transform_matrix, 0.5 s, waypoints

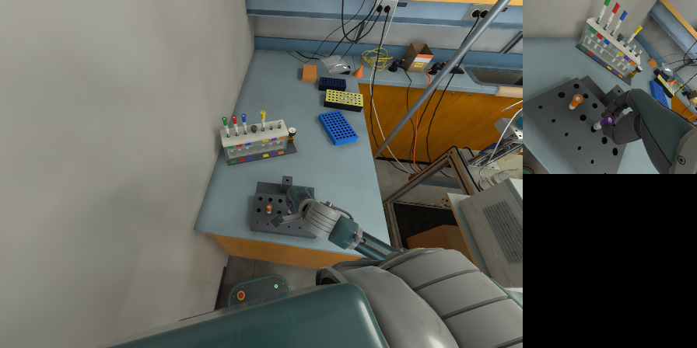R 344 -180 104, 4 1 -100, 100 -7 4, 8, tips 16 36 124, 24 60 125, 6 58 125, -10 40 61, -21 40 55. Base. Head -13 58. Camera 118 -20 737, 52 -11 -85, -22 -98 0
matrix: 0.072 0.996 0.042 0.344 0.997 -0.073 0.013 -0.180 0.016 0.041 -0.999 0.104; gripper: 0.008; thumb: 0.016 0.036 0.124; index: 0.024 0.060 0.125; middle: 0.006 0.058 0.125; ring: -0.010 0.040 0.061; little: -0.021 0.040 0.055
base: 0.000 0.000 0.000
head: -0.221 1.012

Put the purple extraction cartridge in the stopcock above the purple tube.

matrix: 0.066 0.997 0.039 0.436 0.998 -0.067 0.020 -0.180 0.022 0.037 -0.999 0.164; gripper: 0.000; thumb: 0.016 0.042 0.122; index: 0.023 0.057 0.124; middle: 0.006 0.056 0.123; ring: -0.010 0.041 0.058; little: -0.021 0.041 0.052
base: 0.000 -0.001 0.000
head: -0.234 1.008
